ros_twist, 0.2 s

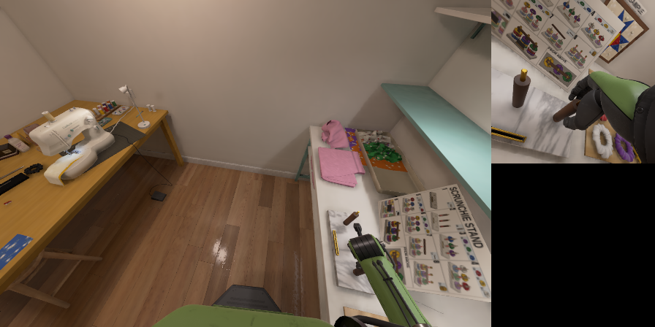R 281 -433 867, 0 1 -100, -25 -97 -1, 39, tips 15 20 125, 24 73 125, 7 74 125, -10 40 66. Base. Head 5 48. Camera 129 6 1582, 67 6 -74, 9 -100 0

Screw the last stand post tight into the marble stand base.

twist: {linear: {x: 0.005, y: -0.001, z: -0.003}, angular: {x: 0.05, y: -0.03, z: 0.73}}
gripper: {position: 0.039}
thumb: {thumb_x: 0.000, thumb_y: 0.000, thumb_z: 0.000}
index: {index_x: 0.000, index_y: 0.000, index_z: 0.000}
middle: {middle_x: 0.000, middle_y: 0.000, middle_z: 0.000}
ring: {ring_x: 0.000, ring_y: 0.000, ring_z: 0.000}
cmd_vel: {linear: {x: 0.000, y: 0.000}, angular: {z: 0.00}}
head: {pan: 0.00, tilt: 0.00}
